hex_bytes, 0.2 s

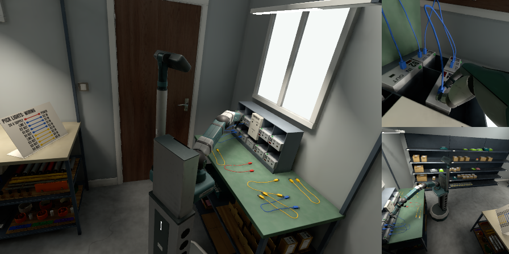R 557 687 1707, 82 51 28, -30 -4 95, 3, tips 17 32 124, 16 56 126, 7 45 63. Base. Camera 918, 4 41 91, 100 -10 0

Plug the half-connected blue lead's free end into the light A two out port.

8277FA7BD800800800FFF8008008008067FB7F38008008008028007FD
